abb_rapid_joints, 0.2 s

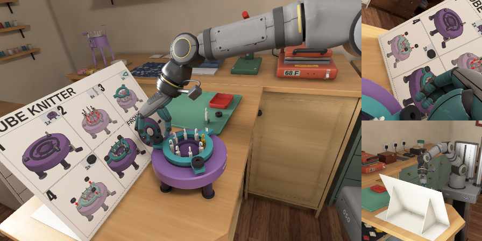R joints 30 36 20 68 13 49 -44, 616 -98 132, -1 0 -100, 93 36 -1, 36, tips 13 15 104, 18 64 105, 3 64 105. Torso joints 539. Base. Camera 439 299 425, 23 -82 -52, -97 -20 -11
MoveAbsJ [30.2,36.2,20.2,67.6,13.0,49.3,-44.0], vmax, fine, tool0;
g_MoveTo 36.1;
Set_thumb [12.8,15.0,104.3];
Set_index [17.7,63.9,105.4];
Set_middle [3.2,63.5,105.4];
Set_torso [539.2];
Set_base [0.0,0.0,0.0];

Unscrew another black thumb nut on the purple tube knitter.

MoveAbsJ [12.8,28.1,1.7,77.9,0.0,37.4,-1.4], vmax, fine, tool0;
g_MoveTo 36.3;
Set_thumb [12.6,14.8,104.3];
Set_index [18.2,64.5,105.4];
Set_middle [3.3,63.3,105.3];
